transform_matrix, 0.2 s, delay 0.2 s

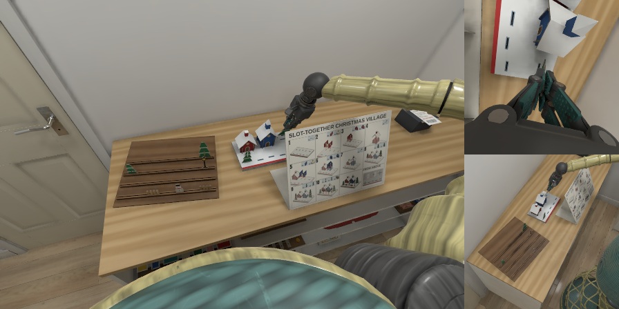R 678 -551 127, 29 3 -96, 95 -14 28, 2. Base. Head -24 49. Camera 122 -33 742, 61 -26 -75, -40 -92 0
matrix: 0.127 0.950 0.286 0.678 0.990 -0.141 0.027 -0.551 0.066 0.280 -0.958 0.127; gripper: 0.002
base: 0.000 0.000 0.000
head: -0.411 0.847

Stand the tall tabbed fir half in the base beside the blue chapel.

matrix: 0.130 0.949 0.289 0.678 0.990 -0.142 0.024 -0.550 0.063 0.283 -0.957 0.112; gripper: 0.000
